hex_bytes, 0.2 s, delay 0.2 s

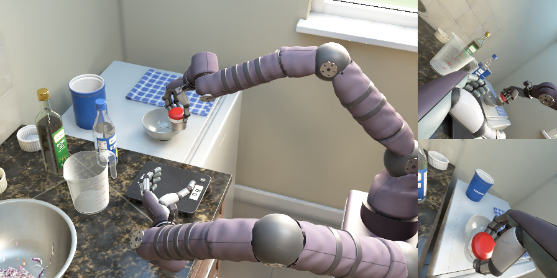R -72 1009 1388, 1 100 1, -68 0 74, 55, tips 16 7 140, 21 77 141, 4 76 141, -12 69 136, -27 72 121. L -67 979 1047, 43 0 90, 90 0 -43, 90, tips 15 11 139, 21 -94 140, 3 -95 140, -13 -95 136, -27 -97 120. Camera 2008, 2 63 78, 100 -3 0

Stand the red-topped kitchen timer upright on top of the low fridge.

5ED9098647F27FB7D8A7C80080080080080080080080080080080080080080080080180080480080080034B800800800800800800800800800800800800800800800
